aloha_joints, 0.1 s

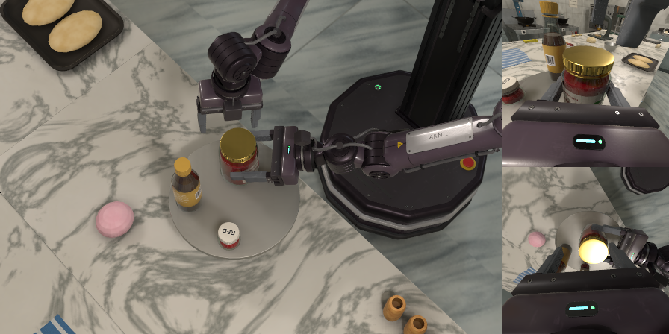R joints 57 -10 -25 57 38 -113 -68, 658 -55 246, 8 0 -100, -82 57 -7, 88. L joints 74 29 -118 77 26 -3 -96, 662 -25 150, 65 -73 -21, -74 -67 0, 77. Torso joints 834. Camera 1130 521 1579, -30 -32 -90, -73 69 -1
[1.287, 0.499, -2.064, 1.342, 0.461, -0.055, -1.673, 0.70, 1.003, -0.172, -0.433, 0.989, 0.659, -1.970, -1.179, 0.80, 0.834]

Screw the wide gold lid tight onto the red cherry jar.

[1.292, 0.502, -2.061, 1.341, 0.457, -0.049, -1.668, 0.62, 0.896, -0.053, -0.453, 1.230, 0.679, -1.979, -1.211, 0.80, 0.834]
